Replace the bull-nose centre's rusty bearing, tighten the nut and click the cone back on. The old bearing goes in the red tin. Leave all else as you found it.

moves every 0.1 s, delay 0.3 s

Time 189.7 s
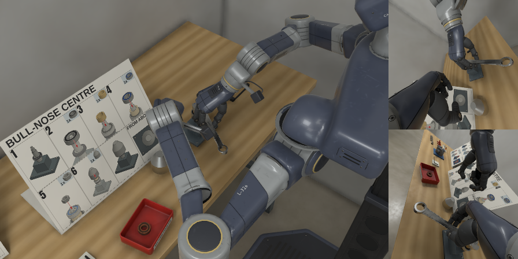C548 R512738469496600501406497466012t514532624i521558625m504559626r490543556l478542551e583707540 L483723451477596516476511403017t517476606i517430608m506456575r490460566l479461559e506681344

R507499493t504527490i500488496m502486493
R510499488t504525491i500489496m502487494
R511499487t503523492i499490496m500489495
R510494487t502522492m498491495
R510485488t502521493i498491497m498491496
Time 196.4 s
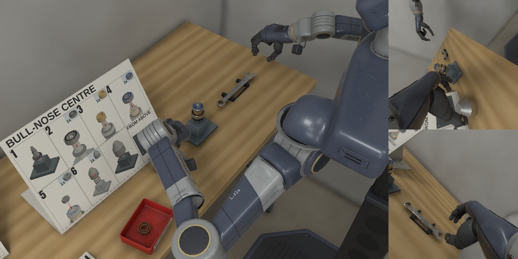C548 R556731541480596519414473544032t515523625i523570626m506571625r490541566l478539560e665708535 L485745451473594521439500421089t518508624i519396624m504411626r487425622l476439606e504694349

L498501500t499493502i500502500m500504500r500502499l501503502
L489506503m500505500r500504500
L483512505t500494501i500502500m500505500r500504500
L485518504i500498499m500504500r500502500
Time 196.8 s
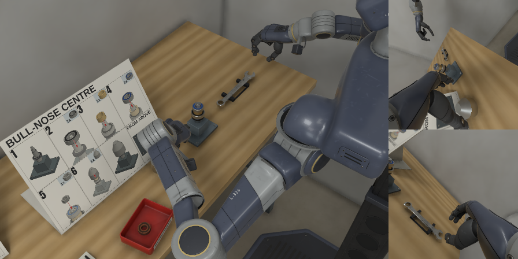C548 R556731541480596519414473544032t515523625i523570626m506571625r490541566l478539560e665708535 L485745451473594521439500421096t516512623i521398626m504394626r488394622l472398604e504694349

L490523502
L496525501500500501500i500496498e500511505
L499524500t500495501i500494499e501509504
L501522499t499500500i500492498l500498499
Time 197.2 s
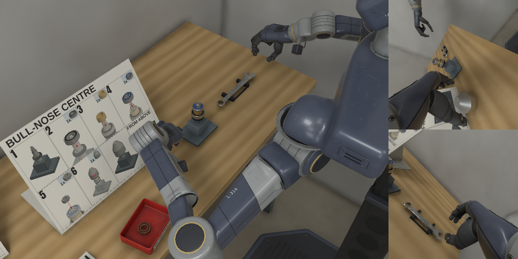C548 R556731541480596519414473544032t515523625i523570626m506571625r490541566l478539560e665708535 L478751453473594521439500421087t515505625i521405627m504400626r488400622l472401605e502699353

L501518499i500497499l501500500
L501509500t500499500i500500499
Lt500489501i500504501m500503500l500501501
Lt500501500i500501500m500501500
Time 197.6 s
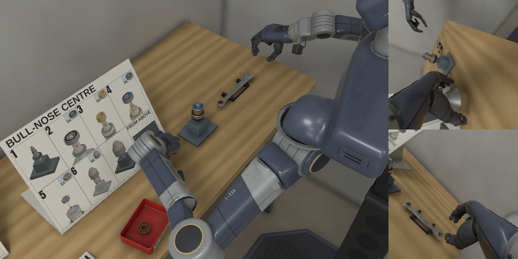C548 R556731541480596519414473544032t515523625i523570626m506571625r490541566l478539560e665708535 L477761453473594521439500421087t515502625i521400626m504401626r488401622l472401605e503702354

hold
Lt500499499i500503499m500505500r500505500l500505502
L500499499t500491499i500510499m500511499r500511500l500511503
Li500510500m500511500r500511500l500512503
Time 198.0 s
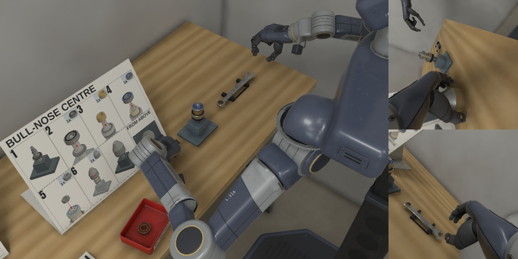C548 R556731541480596519414473544032t515523625i523570626m506571625r490541566l478539560e665708535 L477763454473594521439500421082t515500625i521402626m504403626r488401622l472402606e503704355

Lt500490500i500511500m500512500r500511500l500512500
Lt500489500i500512500m500512500r500511500
Lt500489500i500510500m500512500r500512500
Lt500495500i500512500m500504500r500512500l499501499
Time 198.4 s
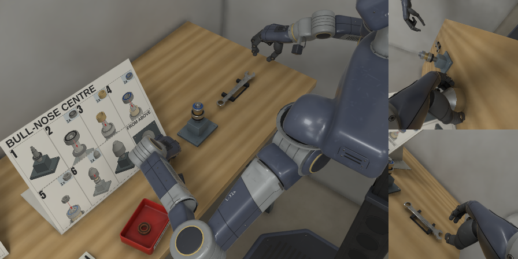C548 R556731541480596519414473544032t515523625i523570626m506571625r490541566l478539560e665708535 L477763453472594521439500421068t515494624i521410625m504412625r488410622l473415610e503704355

Lt501491499i500504499m500503499r500504500
Lt502473495i500511498m500507498
Lt503457487i500519495m500512496
L501497499t503456486i499521495m500513496r500503499
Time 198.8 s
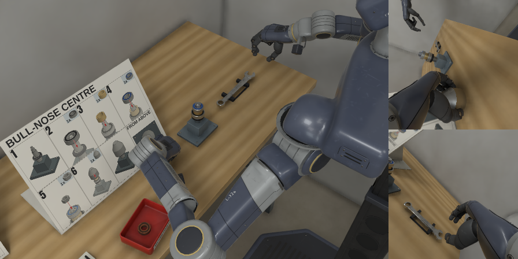C548 R556731541480596519414473544032t515523625i523570626m506571625r490541566l478539560e665708535 L477763454473594521439500421052t515488625i521422626m504421626r488426622l472422609e503704355

L501492500t503455485i499525494m501517496r500508498l500503500
L501483501m501518496l500504500
L503473502i499526494
L506466505i499525494r501506499e492482500
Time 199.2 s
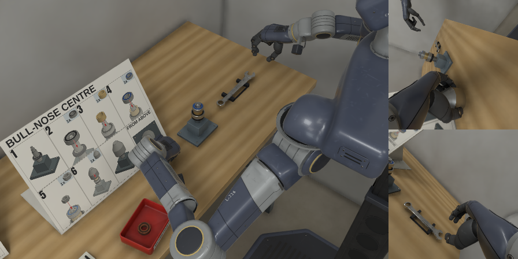C548 R556731541480596519414473544032t515523625i523570626m506571625r490541566l478539560e665708535 L477763453473594521439500421049t516484624i521421625m503420625r487424622l472423609e503703354

L513463513e487478506
L519464522e484479512
L523464528e482479517
L525464531e481478521
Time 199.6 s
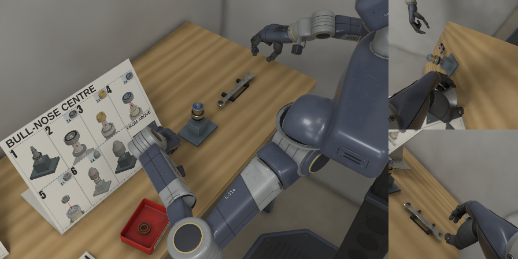C548 R556731541480596519414473544032t515523625i523570626m506571625r490541566l478539560e665708535 L478754454473594521439500421048t517485625i522423625m503421626r487427621l472427609e502699354

L526465532e481478525
L527468532t501455484r501506499e482479530
L529476535e482480535
L530485536e484484540
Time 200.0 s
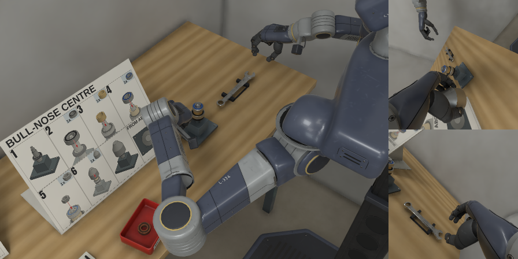C548 R556731541480596519414473544032t515523625i523570626m506571625r490541566l478539560e665708535 L488736468473594520439499421048t517485625i522423625m503421626r487426622l472427609e492687364

L527492533e487488536
Re500499502 L521497525e492492529
L512505513e496499516
L505508504
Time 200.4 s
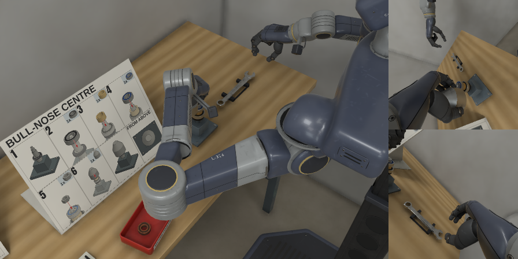C548 R556731541480596519414473544032t515523625i523570626m506571625r490541566l478539560e665708535 L501728484473594520439499421048t517485625i522423625m503421626r487426622l472427609e485679380

L501506499
Lt500455484i498524494
L501498498
hold
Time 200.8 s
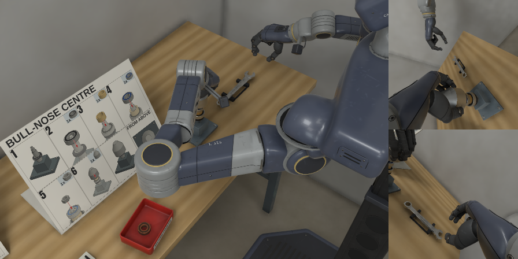C548 R556731541480596518414473544032t515523625i523570626m506571625r490541566l478539560e665708535 L505731490473594520439499421048t517485625i522423625m503421626r487426622l472427609e484679385

L501500499500500499500
L500507498498500498500
L501512498497500498500
L501512499
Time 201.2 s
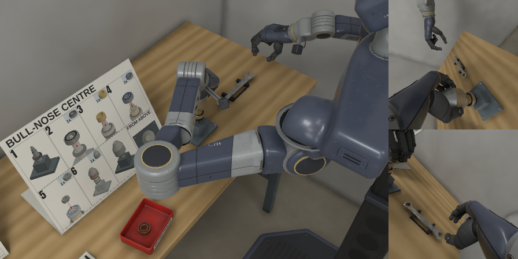C548 R556731541480596519414473544032t515523625i523570626m506571625r490541566l478539560e665708535 L505732490473594521439500421048t516485625i522423625m503421626r487426622l472427609e484680385

L501510499
L502508498t499455484m502518495
L501505498
L501501499500500500500
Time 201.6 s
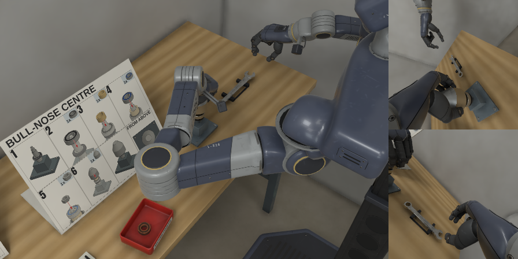C548 R556731541480596519414473544032t515523625i523570626m506571625r490541566l478539560e665708535 L505738489475595518439499421048t516485625i522423625m503421626r487426622l472427609e484683386

Le500498503
hold
hold
L501504499
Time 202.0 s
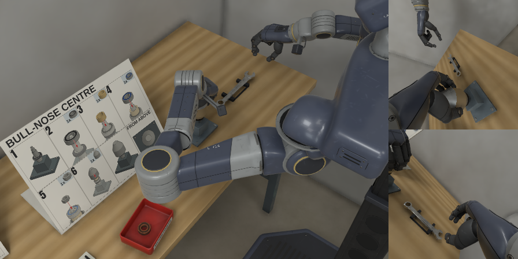C548 R556731541480596519414473544032t515523625i523570626m506571625r490541566l478539560e665708535 L505740489475595517439499421048t515485624i522423625m504421626r487426622l472427609e484684386

L501510499
L501509499
L501505499e500501501
L501504499e500500502
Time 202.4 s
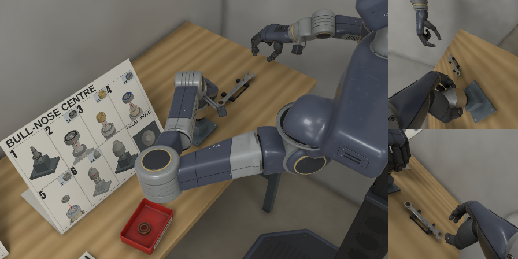C548 R556731541480596519414473544032t515523625i523570626m506571625r490541566l478539560e665708535 L505742489475595518439499421048t515485624i522423625m504421626r487426622l472427609e484685386

L501506499e500502502
hold
hold
hold
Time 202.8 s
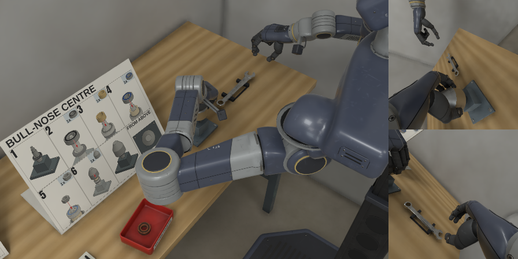C548 R557731541480596519414473544032t515523625i523570626m506571625r490541566l478539560e665708535 L505744489475595518439499421048t514486624i522424625m504421626r487426622l472427609e484686386

L500502499t503454484m501517495
L500499499
L500496499
L500494499
L501494499
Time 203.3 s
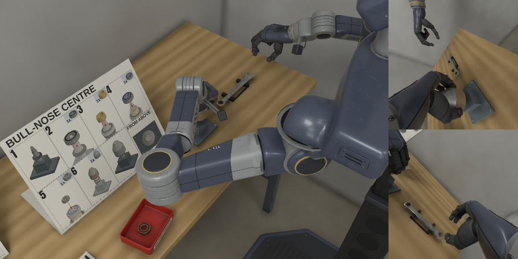C548 R556731541480596519414473544032t515523625i523570626m506571625r490541566l478539560e665708535 L505744489475595518439499421048t514486624i522424625m504421626r487426622l472427609e484686386

L501494499
hold
hold
L501497498
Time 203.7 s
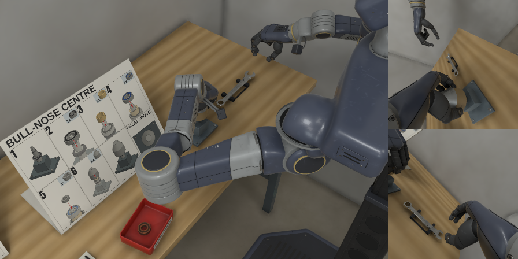C548 R556731541480596519414473544032t515523625i523570626m506571625r490541566l478539560e665708535 L505743489475595517439499421048t515486624i522424625m504421626r487426622l472427609e484686386

hold
hold
hold
L501498499
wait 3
L501499499t501467492i498516497m500512497r501505499
Lt500490499i499505499m500504499r500501500
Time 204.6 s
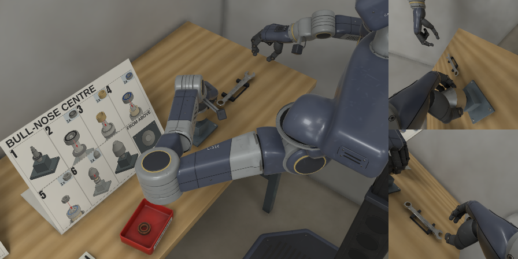C548 R556731541480596519414473544032t515523625i523570626m506571625r490541566l478539560e665708535 L505744489475595518439499421048t515486624i522424625m505421626r488426622l472427609e484686386

Lt500501500i500499500m500499500r500499500l500499500
Lt500502500i500498500m500498500r500498500l500497500
Lt500502500i500497500m500497500r500496500l500496500
Lt500504499i500496500m500496500r500494500l500494500
Lt500512499i500488500m500488500r500487500l501487500
Lt500517499i499481500m500481500r500482500l501483498
Lt500512500i499486500m500487500r500484499
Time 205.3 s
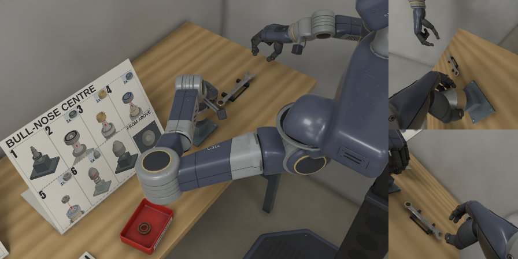C548 R556731541480596519414473544032t515523625i523570626m506571625r490541566l478539560e665708535 L505743489475595518439499421054t515489625i522421625m504419626r487424622l472424609e484686386

Lt500505500m500496499r500491499l500491497
L500497499
L500485499r500499500
L501473499t500499500
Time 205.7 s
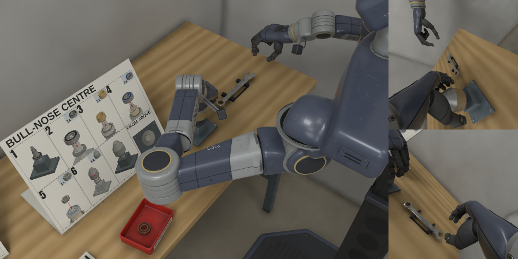C548 R556731541480596519414473544032t515523625i523570626m506571625r490541566l478539560e665708535 L505743489475595518439499421088t515505624i521402626m504401626r487404622l473406607e484686386

L501468498e499484501
L500469494e500484497
L496473481500500499500e503489480
L493479466500500498500e508494465
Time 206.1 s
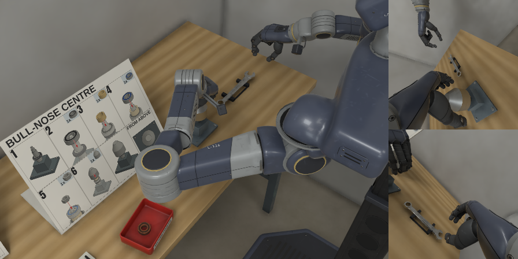C548 R556731541480596519414473544032t515523625i523570626m506571625r490541566l478539560e665708535 L505737489475595518439499421087t515505624i521402626m504403625r487402621l472402606e484683386

L491484456
L490488452500501498500
L490490451e523508453
L491491454499500498500e524505459
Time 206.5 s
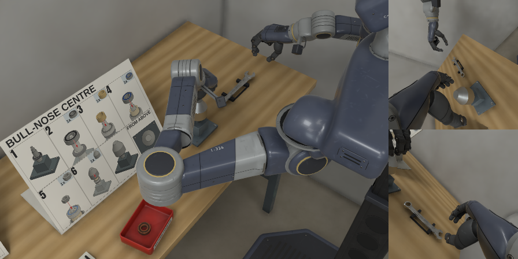C548 R556731541479596518414473544032t515523625i523570626m506571625r490541566l478539560e665708536 L503725479476596518439500421086t515504624i521402626m504403625r487402621l472402606e487678372

L493493463499500498500e521505468
L495495474e515505480
L497497487e507502491
Le501500499
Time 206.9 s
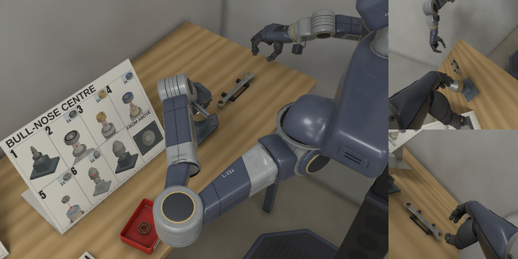C548 R556731541480596519414473544032t515523625i523570626m506571625r490541566l478539560e665708535 L499720459479596518438501421086t515504624i521402626m504403625r487402621l472402606e498682354

hold
hold
hold
hold
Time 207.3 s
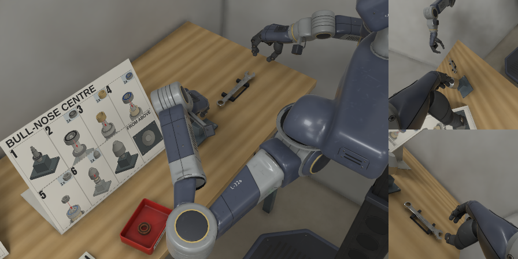C548 R556731541480596519414473544032t515523625i523570626m506571625r490541566l478539560e665708535 L497719454480596518438502421086t515504624i521402626m504403625r487402621l472402606e500682351

hold
hold
hold
hold
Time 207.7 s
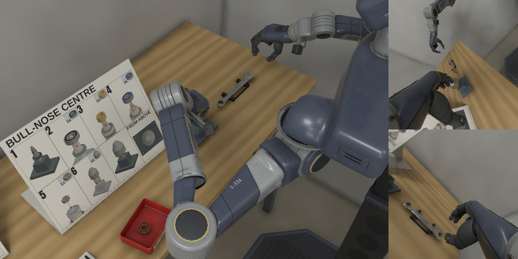C548 R556731541480596519414473544032t515523625i523570626m506571625r490541566l478539560e665708535 L497719454480596518438501421086t515504624i521402626m504403625r487402621l472402606e500682351

hold
hold
hold
hold
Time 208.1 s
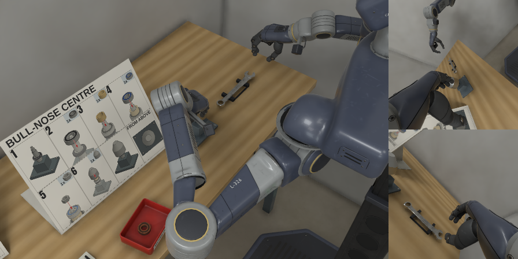C548 R556731541480596519414473544032t515523625i523570626m506571625r490541566l478539560e665708535 L497719454480596517438501421086t515504624i521402626m504403625r487402621l472402606e500682351

done
